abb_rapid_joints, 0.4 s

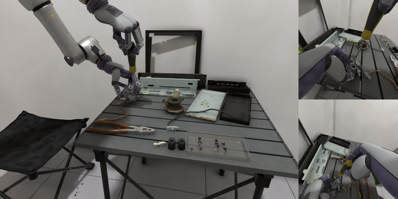R joints -28 78 67 110 -62 -25, 583 14 197, 31 12 -94, 27 -96 -3, 15, tips 13 36 136, 24 69 138, 6 64 137, -11 28 71. L joints 17 95 62 -112 -35 83, 602 62 23, -30 -55 -78, -88 48 0, 31, tips 16 -29 136, 24 -73 137, 6 -79 137, -11 -28 70. Camera 145 -487 320, 66 63 -40, 69 -72 -1
T_ROB_R: MoveAbsJ [-27.5,78.0,66.5,109.9,-61.9,-25.4], vmax, fine, tool0;
T_ROB_R: g_MoveTo 14.6;
T_ROB_R: Set_thumb [12.8,35.5,136.2];
T_ROB_R: Set_index [24.0,68.8,138.3];
T_ROB_R: Set_middle [5.5,64.4,137.0];
T_ROB_R: Set_ring [-11.0,27.6,70.7];
T_ROB_L: MoveAbsJ [17.0,94.6,61.5,-111.6,-34.8,83.0], vmax, fine, tool0;
T_ROB_L: g_MoveTo 30.7;
T_ROB_L: Set_thumb [16.3,-28.7,136.2];
T_ROB_L: Set_index [24.5,-73.3,136.6];
T_ROB_L: Set_middle [5.5,-78.6,137.2];
T_ROB_L: Set_ring [-11.0,-28.0,70.4];

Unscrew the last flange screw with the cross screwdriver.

T_ROB_R: MoveAbsJ [-26.3,87.7,40.4,128.2,-83.0,-21.9], vmax, fine, tool0;
T_ROB_R: g_MoveTo 0.0;
T_ROB_R: Set_thumb [17.9,60.5,127.2];
T_ROB_R: Set_index [23.0,50.2,131.2];
T_ROB_R: Set_middle [5.5,58.6,134.1];
T_ROB_R: Set_ring [-10.9,28.0,71.1];
T_ROB_L: MoveAbsJ [17.1,95.2,61.1,-111.6,-34.6,82.8], vmax, fine, tool0;
T_ROB_L: g_MoveTo 15.2;
T_ROB_L: Set_thumb [13.3,-51.8,129.1];
T_ROB_L: Set_index [25.5,-67.8,135.6];
T_ROB_L: Set_middle [4.5,-61.1,130.2];
T_ROB_L: Set_ring [-11.0,-28.5,70.6];
